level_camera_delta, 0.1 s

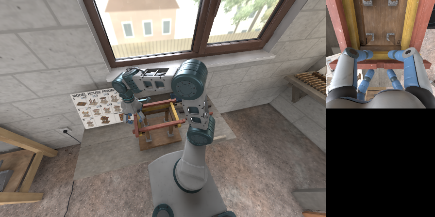R -172 562 376, 0 100 -1, -52 -1 -85, 61, tips 0 -40 157, 40 0 157, 0 40 157, -40 0 157. Base. Head -14 52. Camera 826, 0 78 62, 100 0 0

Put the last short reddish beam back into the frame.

R500498500500500500499t500501500i500500500m500501500r499500500 B500500500 E500500
